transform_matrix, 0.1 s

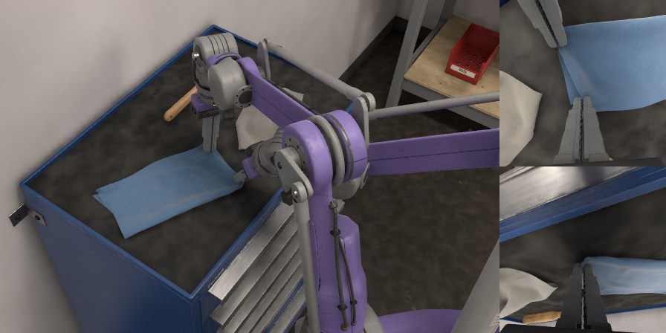R 396 267 981, 45 27 -85, -37 92 10, 2. L 483 321 997, -8 9 -99, -29 95 11, 2. Camera -391 416 1974, 63 -13 -77, -18 -98 2
right matrix: -0.810 -0.373 0.453 0.396 -0.272 0.923 0.273 0.267 -0.520 0.098 -0.848 0.981; gripper: 0.002
left matrix: -0.954 -0.287 -0.082 0.483 -0.293 0.952 0.086 0.321 0.054 0.107 -0.993 0.997; gripper: 0.002

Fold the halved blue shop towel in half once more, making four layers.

right matrix: -0.809 -0.373 0.453 0.396 -0.272 0.922 0.275 0.267 -0.520 0.099 -0.848 0.981; gripper: 0.000
left matrix: -0.954 -0.287 -0.083 0.481 -0.294 0.952 0.087 0.320 0.054 0.107 -0.993 0.988; gripper: 0.000
